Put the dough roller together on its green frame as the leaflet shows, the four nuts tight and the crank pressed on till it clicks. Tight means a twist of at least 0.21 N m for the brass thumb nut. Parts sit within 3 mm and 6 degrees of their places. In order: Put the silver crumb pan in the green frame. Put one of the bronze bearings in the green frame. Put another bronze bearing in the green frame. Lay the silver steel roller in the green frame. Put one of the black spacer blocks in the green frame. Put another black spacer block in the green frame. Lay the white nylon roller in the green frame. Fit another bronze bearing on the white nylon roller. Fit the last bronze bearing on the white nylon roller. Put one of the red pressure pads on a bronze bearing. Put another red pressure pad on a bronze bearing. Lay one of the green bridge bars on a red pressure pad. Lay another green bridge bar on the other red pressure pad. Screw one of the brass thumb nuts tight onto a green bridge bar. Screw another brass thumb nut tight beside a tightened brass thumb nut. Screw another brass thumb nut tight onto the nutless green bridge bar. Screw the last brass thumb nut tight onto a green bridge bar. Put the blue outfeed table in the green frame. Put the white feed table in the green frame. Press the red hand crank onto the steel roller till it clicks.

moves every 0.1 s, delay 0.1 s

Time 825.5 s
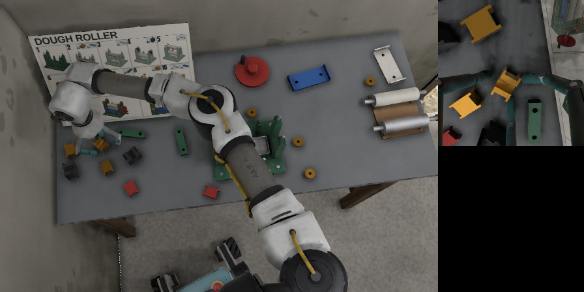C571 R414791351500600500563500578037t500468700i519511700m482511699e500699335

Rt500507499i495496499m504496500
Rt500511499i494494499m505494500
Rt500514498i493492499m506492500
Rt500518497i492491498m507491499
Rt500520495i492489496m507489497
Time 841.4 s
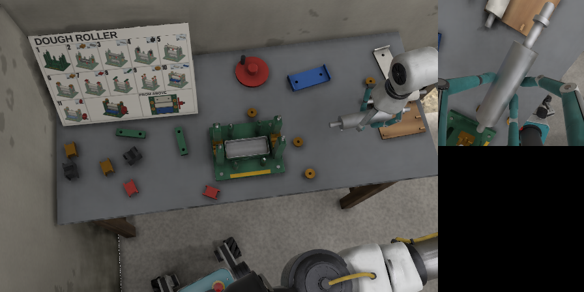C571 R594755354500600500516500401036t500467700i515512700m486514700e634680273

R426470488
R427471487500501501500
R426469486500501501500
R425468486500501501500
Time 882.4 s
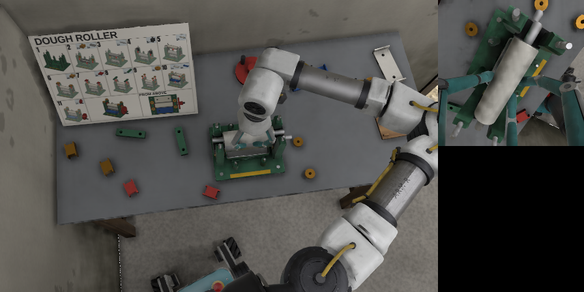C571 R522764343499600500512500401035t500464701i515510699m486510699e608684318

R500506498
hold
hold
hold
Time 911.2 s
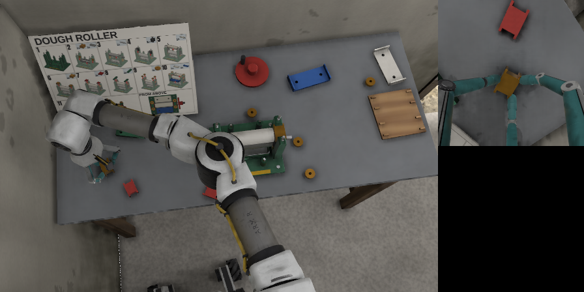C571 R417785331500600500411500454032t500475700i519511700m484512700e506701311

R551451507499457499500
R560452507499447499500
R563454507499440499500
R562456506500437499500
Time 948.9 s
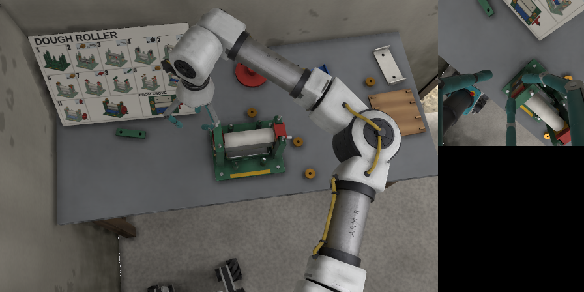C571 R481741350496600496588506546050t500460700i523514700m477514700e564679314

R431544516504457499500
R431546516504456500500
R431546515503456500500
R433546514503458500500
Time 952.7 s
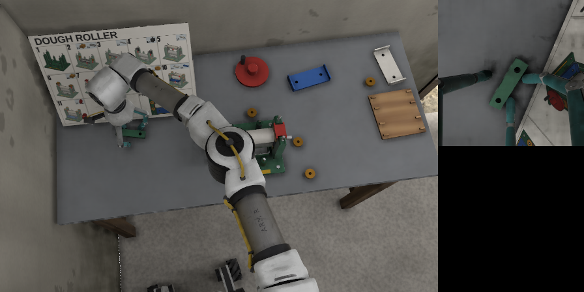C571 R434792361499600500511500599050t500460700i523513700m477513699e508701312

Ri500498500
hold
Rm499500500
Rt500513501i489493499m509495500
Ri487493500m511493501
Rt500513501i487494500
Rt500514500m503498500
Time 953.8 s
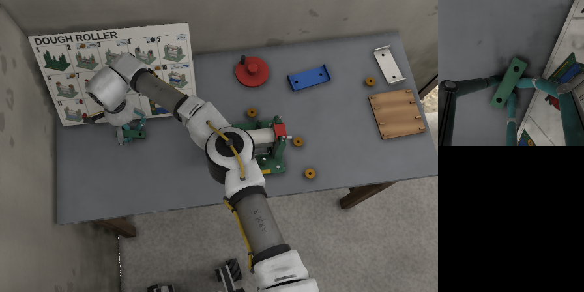C571 R434791360499600500511500599026t500481701i515512699m484512699e508701312

Rt500520494i512497499m492497499
Rt500519493i508492500m496491501
hold
hold
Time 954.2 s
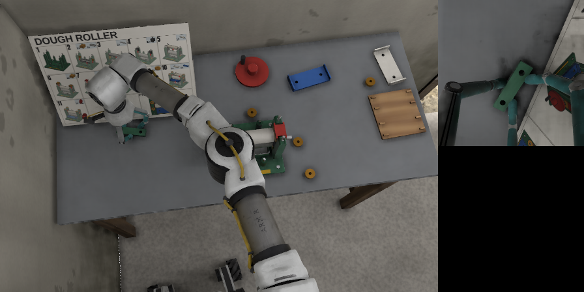C571 R434792361499600500511500599035t500487699i525517698m477517698e508701312

R499488499t500497500m507491501
R499475499t500495500m507488501
R498454498t500495501i502492500m506486501
R498438496t500502499i498496500m509484498
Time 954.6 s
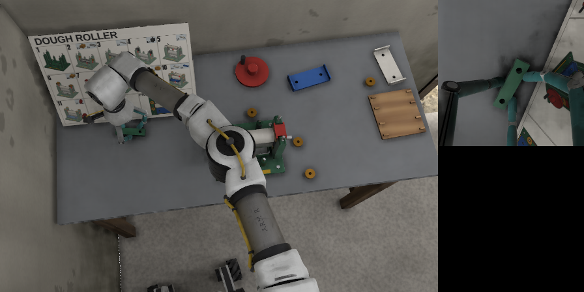C571 R434787361500600500511500599036t500479700i528509699m481511701e509698313

R500425497t500509498i496496500m509486496
R504420498500501500500t500516497i496496501m509492495
R515422498499505499500t500507499m499506499
R529429498499510499500t500499500m494511501
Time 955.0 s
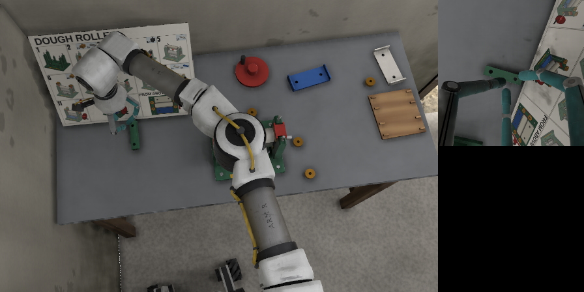C571 R434763360499600501511499599017t500490698i524505699m490497697e514685316

R496514498500499500500t500494501i499500500m493510502
hold
Rm498503501
R492509500501498500500
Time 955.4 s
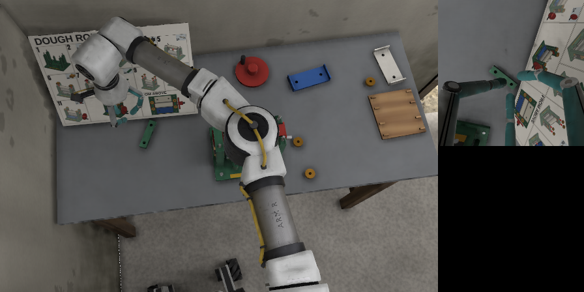C571 R435763361499600500512500599026t500485699i523504700m483509699e513687316

hold
R502501498501504500500
R507507499500516500500
R511512498500531500500
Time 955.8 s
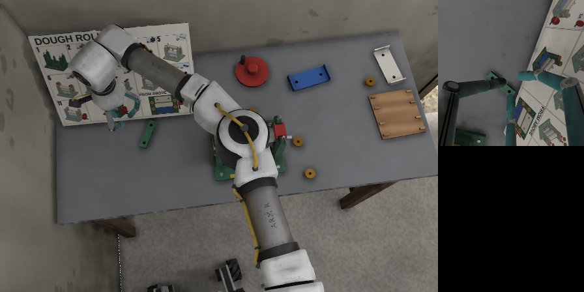C571 R435764360499600501514499599026t500485699i523504700m483510699e514687316

R515515496500544501500
R515515496500551501500
R514515495500554501500
R513514496499556500500
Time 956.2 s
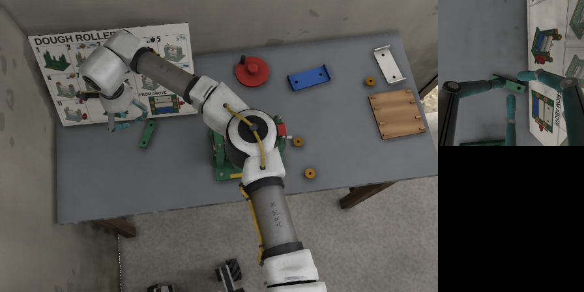C571 R440769360499600501560500580026t500485699i523504700m483510699e520690317

R512515496499556500500
R513515497499557500500
R513516496500556500500
R513516496500554500500
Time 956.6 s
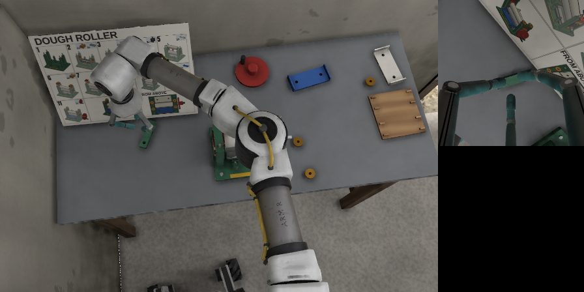C571 R444774359499600501597500525026t500485699i523504700m483510699e524693317

R512517497500546500500
R510515498500534500500
R506509499500520500500
hold
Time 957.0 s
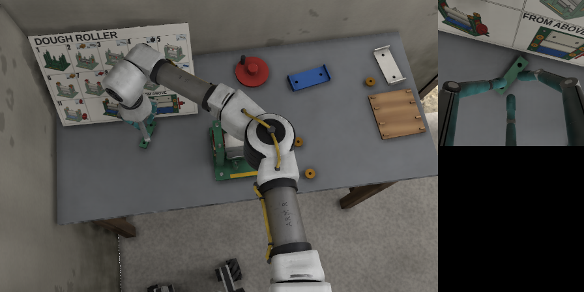C571 R448780358500600501597501474026t500485699i523504700m483510699e528696317

hold
hold
Rt500493500i500509500m494504500
Rt500486501
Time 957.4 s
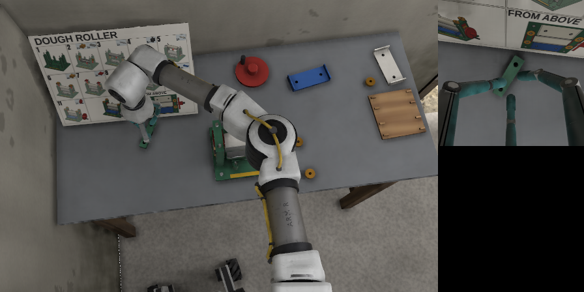C571 R449781358500600501595501470028t500484699i523506700m482510699e528697317

Rt500486501m495503500
Rt500485500
Rt500487500
hold
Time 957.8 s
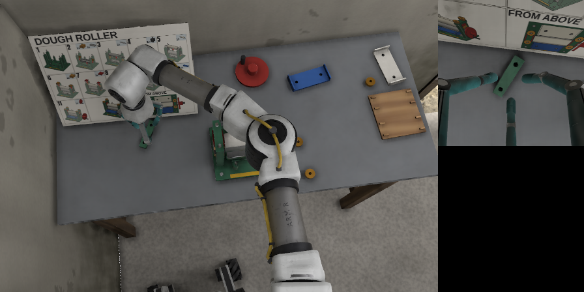C571 R449781358500600501595501470047t500464700i523513700m477513699e528697317

Rt500496500
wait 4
R500499499
hold
hold
R500508499500501500500
R499516499
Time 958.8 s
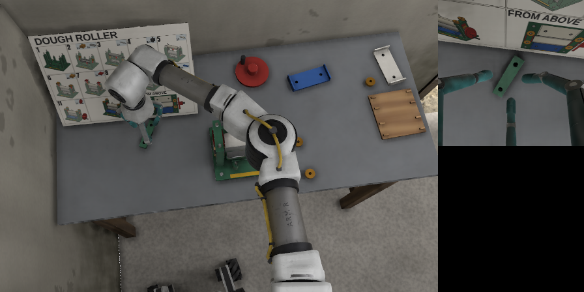C571 R449781358500600501595501470050t500460700i523513700m477513699e528697317

R499523498
R499523497
R499519496
R499514497
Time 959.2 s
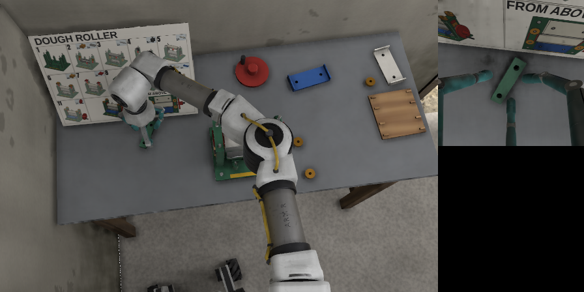C571 R449789358500600500595500469050t500460700i523513700m477513699e527701316

R499508498
hold
hold
hold
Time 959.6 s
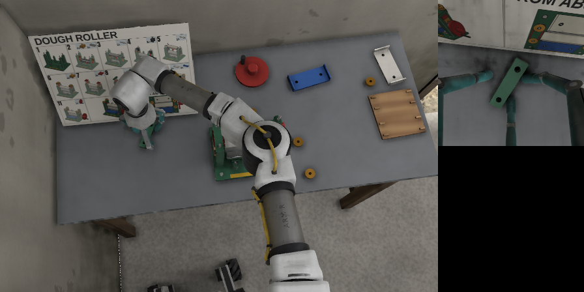C571 R449791358500600501595501469050t500460700i523513700m477513699e526702316

Rt500514500i494497500m506497500
Rt500514501
Rt500514500i495497500m505497500
Rt500514499
Rt500511499
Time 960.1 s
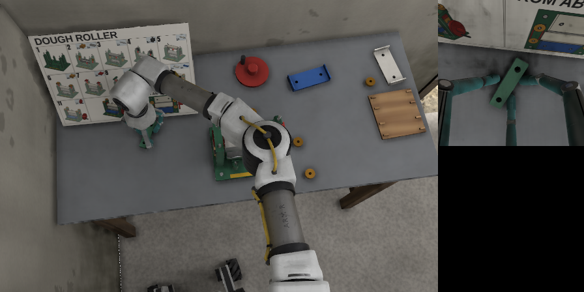C571 R449792358500600501595501469031t500475700i518511700m483511699e526702316

Rt500509499
Rt500512499i500498500m500498500
Rt500516497i499496499m500496500
Rt500518496i499493498m500493499
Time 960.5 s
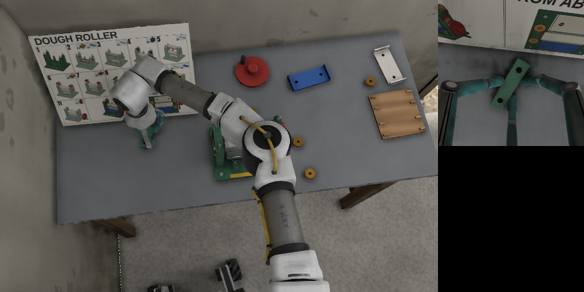C571 R449791358499600501595501469028t500482701i518513700m483513700e526702316

Rt500518494i499490498m500490499
Rt500517493i498486497m501486497
Rt500515494i498483497m501483497
hold
hold
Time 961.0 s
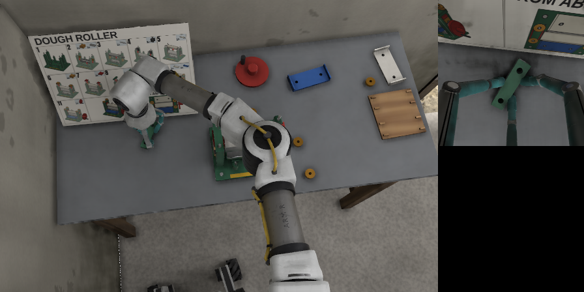C571 R449792358500600501595501469027t500481700i518511699m482511700e526702316

R500487499
R501473499
R500453499
R500438499
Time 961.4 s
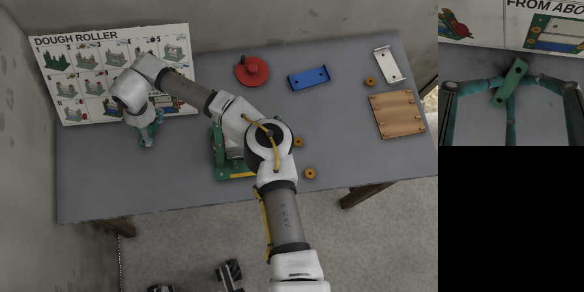C571 R449784358499600501595501469027t500481701i517510699m482510700e528699317

R500427499
R502421499
R512420498500499499500
R526425496500496499500
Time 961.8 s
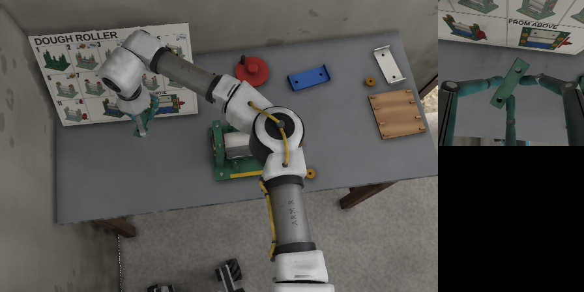C571 R450759358499600501595501470027t500481701i517510699m482510700e531686318

R547444493499494499500
R565464491499491500500
R577482491499490499500
R581489492499489500500
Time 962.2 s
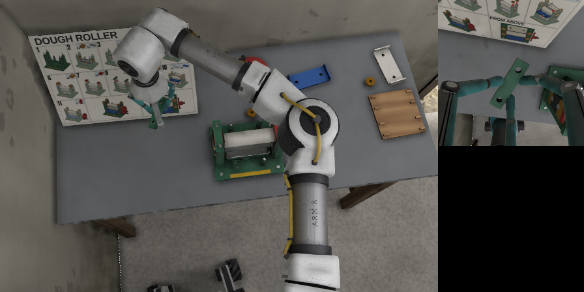C571 R470744356500600501598501479027t500481701i517510699m482510700e550680318

R581493493499488499500
R582495493499488499500
R581495492499487499500
R581494492499488499500
